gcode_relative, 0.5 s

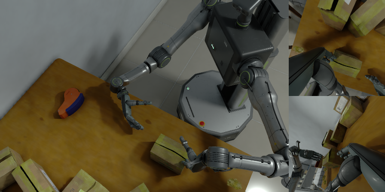R 635 251 862, -80 59 7, 56 79 -25, 114, tips 18 -13 147, 25 124 148, 5 125 149, -15 125 145, -33 123 122. L 520 516 961, 24 -81 -53, 1 -54 84, 114, tips 18 13 147, 25 -124 148, 5 -125 149, -15 -125 145, -33 -123 122. Camera 751 829 2127, -10 -48 -87, -97 25 -3

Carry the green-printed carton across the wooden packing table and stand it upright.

T2 G91 G1 X-2.4 Y36.9 Z-16.7 A-7.5 B14.5 C23.0 S114.2
